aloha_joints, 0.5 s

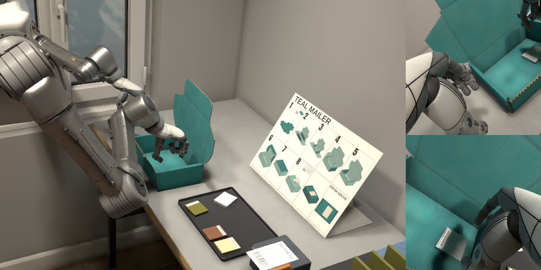R joints 30 17 -64 105 -3 -89 74, 545 8 827, 2 1 -100, 100 0 2, 37, tips 13 14 127, 16 88 128, 7 48 73, -11 44 66. L joints 14 62 -49 129 23 -52 59, 492 240 863, -5 -17 -98, -97 26 0, 53, tips 13 -16 134, 25 -85 136, 6 -86 135, -11 -86 131. Torso joints 791. Base. Camera -51 -1369 1775, 40 77 -50, 91 -42 8
[0.243, 1.088, -0.860, 2.250, 0.405, -0.916, 1.027, 0.51, 0.013, -0.016, 0.134, 0.025, -0.085, 0.136, 0.006, -0.086, 0.135, -0.011, -0.086, 0.131, 0.516, 0.299, -1.114, 1.836, -0.052, -1.545, 1.286, 0.36, 0.013, 0.014, 0.127, 0.016, 0.088, 0.128, 0.007, 0.048, 0.073, -0.011, 0.044, 0.066, 0.791, 0.000, 0.000, 0.000]

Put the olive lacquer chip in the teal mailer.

[0.242, 1.088, -0.860, 2.248, 0.404, -0.914, 1.026, 0.51, 0.013, -0.017, 0.134, 0.025, -0.085, 0.136, 0.006, -0.085, 0.135, -0.011, -0.085, 0.131, 0.430, 0.548, -1.020, 2.068, 0.032, -1.505, 1.189, 0.38, 0.013, 0.013, 0.128, 0.016, 0.089, 0.130, 0.007, 0.047, 0.080, -0.011, 0.044, 0.070, 0.792, 0.000, 0.000, 0.000]
